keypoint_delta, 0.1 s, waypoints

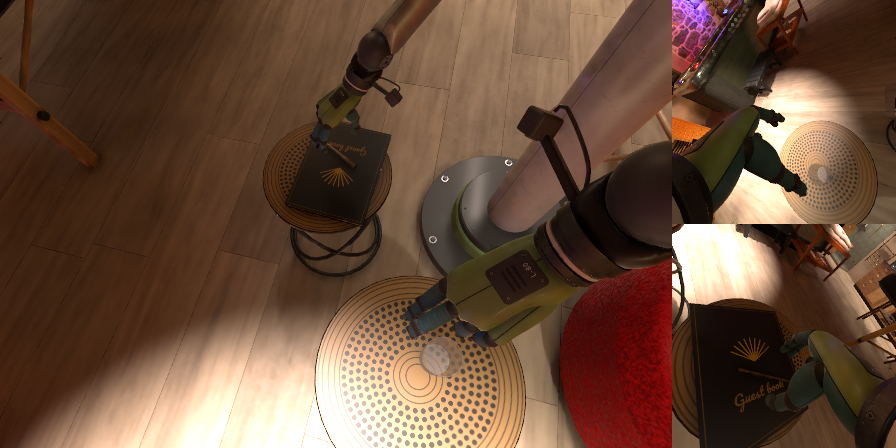R -35 745 541, 0 100 -1, -87 0 -49, 72, tips 15 4 124, 24 90 126, 6 90 125, -10 40 66, -21 39 59. L 117 434 87, 0 100 0, 90 0 43, 96, tips 15 12 123, 24 -105 124, 6 -106 125, -10 -40 66, -21 -39 60. Camera 1247, -5 92 39, 100 6 0

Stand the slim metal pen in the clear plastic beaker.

R500517499503499503495499499t500500500i500501500m500500500r500500500l501499500 L500500500t500500500i500500500m500500500r500500500l500500500
